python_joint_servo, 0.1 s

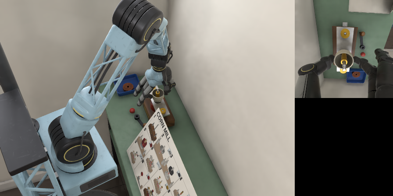R joints 5 29 32 126 -28 31 -120, 532 203 152, 0 2 -100, -98 20 0, 52, tips 0 -39 176, 30 99 175, 0 36 178, -30 99 175. Torso joints 543. Camera -52 -772 1482, 30 56 -77, 88 -48 -1
arm.servo_j([0.082, 0.511, 0.560, 2.204, -0.489, 0.536, -2.097])
arm.gripper.move(0.052)
arm.move_thumb(0.000, -0.039, 0.176)
arm.move_index(0.030, 0.099, 0.175)
arm.move_middle(0.000, 0.036, 0.178)
arm.move_ring(-0.030, 0.099, 0.175)
torso.move(0.543)

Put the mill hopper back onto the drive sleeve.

arm.servo_j([0.075, 0.519, 0.552, 2.206, -0.497, 0.526, -2.090])
arm.gripper.move(0.037)
arm.move_thumb(0.000, -0.024, 0.172)
arm.move_middle(0.000, 0.013, 0.172)
